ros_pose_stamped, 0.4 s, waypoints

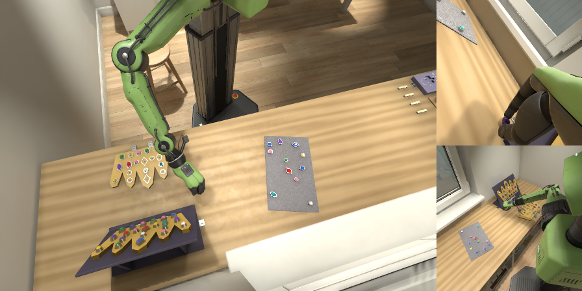R 388 -581 57, 30 -21 -93, 95 9 28, 4, tips 15 34 125, 15 61 126, 7 44 67, -10 41 60. Base. Camera 579 -661 882, -29 30 -91, 71 71 0
pose: {position: {x: 0.3876, y: -0.5811, z: 0.0571}, orientation: {x: 0.673, y: 0.717, z: 0.025, w: 0.182}}
gripper: {position: 0.0035}
thumb: {thumb_x: 0.0148, thumb_y: 0.0337, thumb_z: 0.1245}
index: {index_x: 0.0154, index_y: 0.0606, index_z: 0.1257}
middle: {middle_x: 0.0066, middle_y: 0.0439, middle_z: 0.0675}
ring: {ring_x: -0.0097, ring_y: 0.0415, ring_z: 0.0601}
base: {forward: 0.0000, left: 0.0000, turn_left: 0.000}

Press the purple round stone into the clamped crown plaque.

pose: {position: {x: 0.2640, y: -0.6880, z: 0.0625}, orientation: {x: 0.685, y: 0.722, z: -0.006, w: 0.102}}
gripper: {position: 0.0000}
thumb: {thumb_x: 0.0148, thumb_y: 0.0387, thumb_z: 0.1232}
index: {index_x: 0.0161, index_y: 0.0558, index_z: 0.1240}
middle: {middle_x: 0.0065, middle_y: 0.0439, middle_z: 0.0672}
ring: {ring_x: -0.0097, ring_y: 0.0415, ring_z: 0.0597}
base: {forward: 0.0001, left: -0.0001, turn_left: 0.000}
